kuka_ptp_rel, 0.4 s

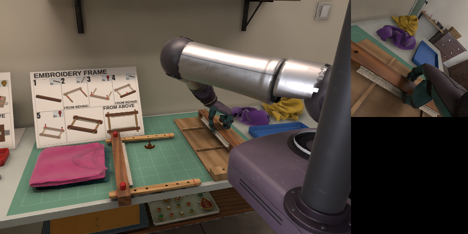R joints -31 86 -62 71 35 53 84, 622 -113 49, 0 0 -100, -11 -99 0, 36, tips 15 19 125, 24 70 125, 6 70 125, -10 43 56, -22 42 51. Torso joints 770. Base. Camera -244 441 538, 85 -35 -40, -37 -93 2

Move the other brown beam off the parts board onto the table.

PTP_REL {A1 -0.46, A2 -1.37, A3 -0.34, A4 1.09, A5 -0.45, A6 0.30, A7 -0.65}
GRIP(21.0)
SET_thumb({thumb_x -1.0, thumb_y -3.0, thumb_z 1.0})
SET_index({index_x 0.0, index_y 1.1, index_z 0.9})
SET_middle({middle_x 0.4, middle_y 1.2, middle_z 0.5})
